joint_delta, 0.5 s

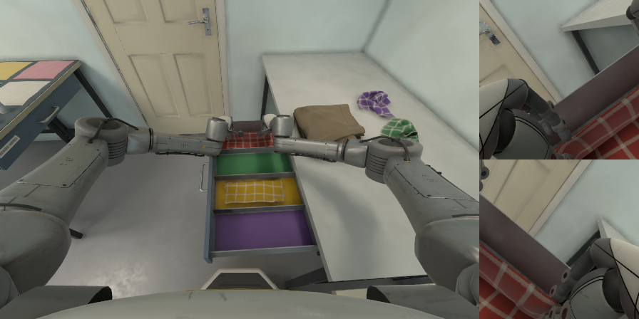R joints 57 36 -81 76 13 -42 81, 799 -130 751, 24 1 -97, 96 15 24, 0, tips 17 39 135, 25 54 136, 6 55 138, -12 51 131. L joints 67 31 -95 78 13 -49 104, 778 47 759, 24 -7 -97, -97 3 -24, 25, tips 16 -35 135, 25 -64 135, 6 -87 136, -12 -100 132. Torso joints 684. Base. Head 0 52. Camera 132 0 1376, 62 0 -79, 0 -100 0

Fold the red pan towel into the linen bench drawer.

R507507480517543492489500t503526490i497488495m500489495r500501500 L507504483519535497499499t500500500i499500500m500501499r500500500 T499 B500500500
